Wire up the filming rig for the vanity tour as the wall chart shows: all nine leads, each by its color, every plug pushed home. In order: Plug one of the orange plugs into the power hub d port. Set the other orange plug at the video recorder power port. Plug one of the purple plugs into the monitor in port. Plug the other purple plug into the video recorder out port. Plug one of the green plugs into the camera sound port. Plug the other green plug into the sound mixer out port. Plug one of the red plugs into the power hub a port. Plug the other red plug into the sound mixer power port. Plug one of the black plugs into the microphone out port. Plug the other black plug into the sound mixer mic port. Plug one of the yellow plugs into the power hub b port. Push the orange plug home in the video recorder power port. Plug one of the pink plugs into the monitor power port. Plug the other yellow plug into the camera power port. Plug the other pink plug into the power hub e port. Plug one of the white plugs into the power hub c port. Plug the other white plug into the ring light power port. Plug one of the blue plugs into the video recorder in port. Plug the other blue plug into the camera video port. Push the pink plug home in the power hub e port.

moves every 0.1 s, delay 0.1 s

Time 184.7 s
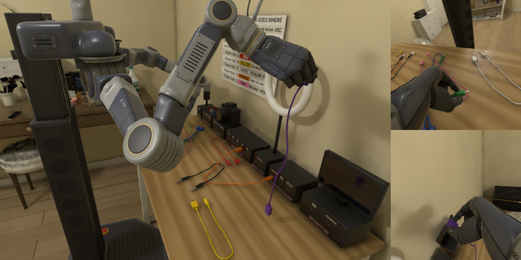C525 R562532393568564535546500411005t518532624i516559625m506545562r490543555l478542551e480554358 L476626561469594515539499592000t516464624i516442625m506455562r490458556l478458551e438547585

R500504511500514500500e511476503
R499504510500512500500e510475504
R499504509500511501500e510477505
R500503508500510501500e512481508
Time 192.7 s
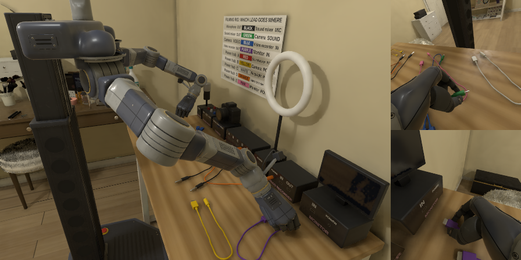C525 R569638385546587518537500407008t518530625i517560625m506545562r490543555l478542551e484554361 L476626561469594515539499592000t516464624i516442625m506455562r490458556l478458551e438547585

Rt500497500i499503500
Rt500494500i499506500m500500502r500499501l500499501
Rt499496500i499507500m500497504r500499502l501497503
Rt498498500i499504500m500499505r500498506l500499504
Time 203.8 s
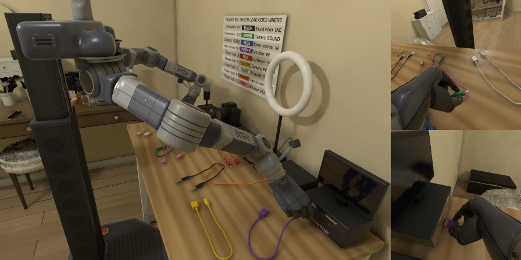C525 R580631390547587513527500404004t516533623i516561624m507545562r490543556l478542551e493551369 L476626561469594515539499592000t516464624i516442625m506455562r490458556l478458551e438547585

R503499501
R502499500
R502499501
R502499502
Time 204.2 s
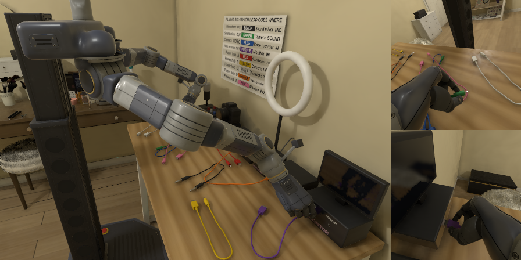C525 R582631390547587513527500404004t516534623i516561624m507545562r490543556l478542551e494552370 L476626561469594515539499592000t516464624i516442625m506455562r490458556l478458551e438547585

R503499502
hold
hold
hold
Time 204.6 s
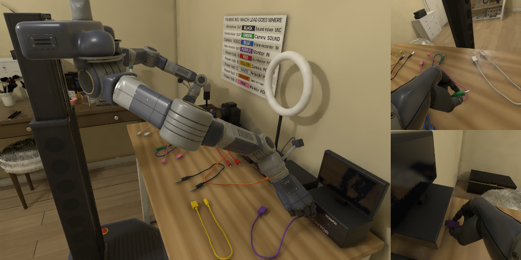C525 R582631390547587513527500404004t515534623i516561624m507545562r490543556l478542551e494552371 L475626561469594515539498592000t516464624i516442625m506455562r490458556l478458551e438547585

R500500501
R498499500
R497499500
R497499501
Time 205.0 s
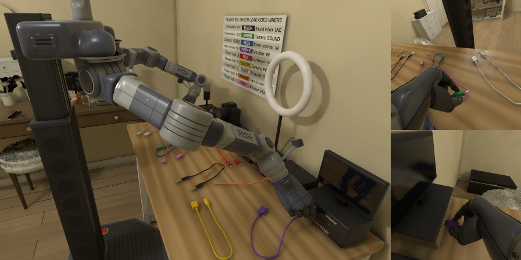C525 R582631390547587513527500404004t516534623i516561624m507545562r490543556l478542551e494551370 L476626561469594515539499592000t516464624i516442625m506455562r490458556l478458551e438547585

R498499501
R500499501t504534483
R501499501
R502499501
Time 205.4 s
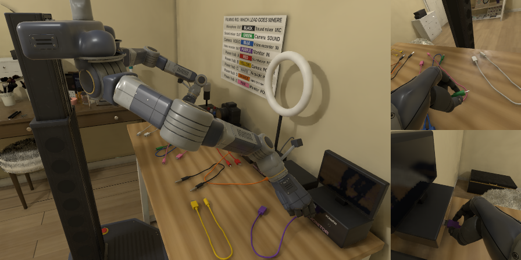C525 R582631390548587513527500404004t515534623i516561624m507545562r490543556l478542551e494552371 L475626561469594515539499592000t516464624i516442625m506455562r490458556l478458551e438547585

R502500501
R502500501
R502500501
hold
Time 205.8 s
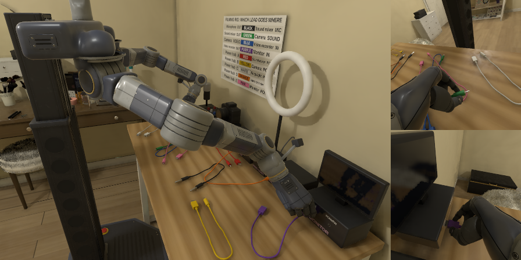C525 R582631390547587513527500404004t514534623i516561624m507545562r490543556l478542551e494552371 L475626561469594515539498592000t516464624i516442625m506455562r490458556l478458551e438547585

hold
R502500501
R503500502
R504500502
